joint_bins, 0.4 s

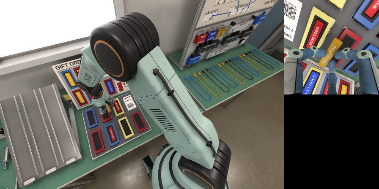R joints -27 34 101 -11 40 -54, 435 215 879, 0 -6 -100, 2 100 -6, 19, tips 0 -22 133, 13 9 132, -13 9 132. Torso joints 278. Base. Head -28 56. Camera 35 176 1516, 49 -26 -83, -47 -88 0

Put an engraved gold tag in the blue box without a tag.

103 144 99 128 144 151 32 128 128 128 128 128 128 128 128 128 128 128 128 128 128 128
